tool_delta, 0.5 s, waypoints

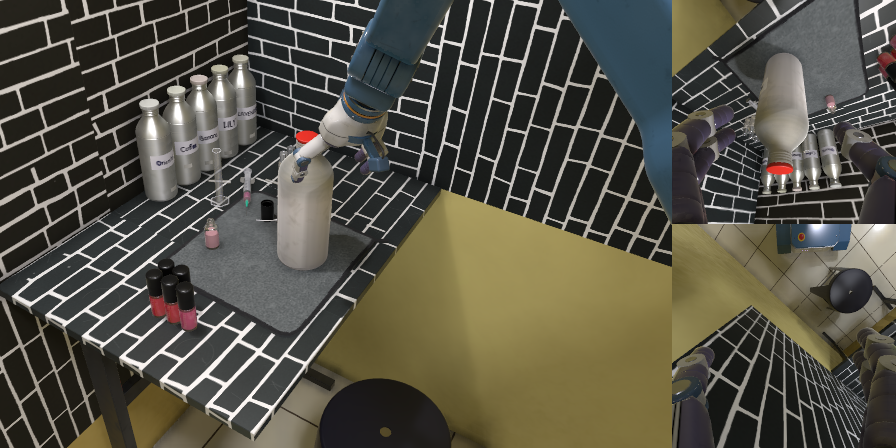R 595 261 783, 0 100 0, -96 0 -28, 126, tips 0 -75 146, 12 74 147, -12 74 147. L 25 453 734, -21 89 41, -89 0 -45, 92, tips 0 55 145, 12 -54 147, -12 -54 147. Camera 703, 4 61 80, 100 -7 0

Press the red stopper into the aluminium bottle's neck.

done
